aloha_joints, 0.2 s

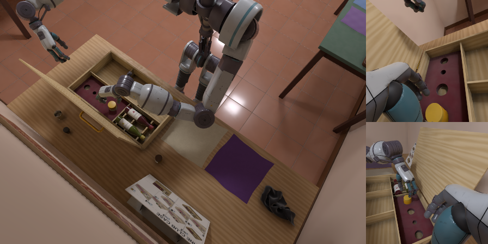R joints 71 82 -70 82 132 -77 -50, 528 -561 1084, -33 27 -91, 65 76 0, 60, tips 21 18 153, 30 98 155, 6 98 155. L joints 50 10 -60 101 37 -75 8, 552 -234 936, 0 0 -100, -50 87 0, 60, tips 21 -18 153, 30 -98 155, 6 -98 155. Torso joints 560. Base. Camera 906 425 2197, -36 -18 -91, -59 80 8
[0.867, 0.168, -1.043, 1.766, 0.653, -1.301, 0.140, 0.50, 0.021, -0.018, 0.153, 0.030, -0.098, 0.155, 0.006, -0.098, 0.155, 1.247, 1.436, -1.227, 1.433, 2.296, -1.349, -0.875, 0.50, 0.021, 0.018, 0.153, 0.030, 0.098, 0.155, 0.006, 0.098, 0.155, 0.560, 0.000, 0.000, 0.000]

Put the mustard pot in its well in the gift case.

[0.884, 0.209, -1.011, 1.835, 0.696, -1.352, 0.146, 0.53, 0.021, -0.016, 0.153, 0.030, -0.099, 0.155, 0.006, -0.099, 0.155, 1.247, 1.436, -1.227, 1.433, 2.296, -1.349, -0.874, 0.50, 0.021, 0.018, 0.153, 0.030, 0.098, 0.155, 0.006, 0.098, 0.155, 0.560, 0.000, 0.000, 0.000]
